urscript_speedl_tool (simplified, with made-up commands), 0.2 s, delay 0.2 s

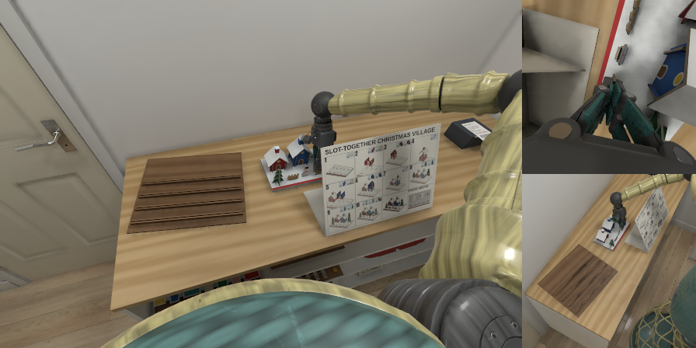R 230 677 648, 8 95 -29, -26 30 92, 3. Base. Head -24 49. Camera 739, 0 75 66, 100 0 0

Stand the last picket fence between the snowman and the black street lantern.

speedl(in_tool([0.000, 0.010, 0.011, 0.00, 0.00, 0.00]), a=5)
rq_move(255)
set_base([0.000, 0.000, 0.00])
set_head([0.00, 0.00])
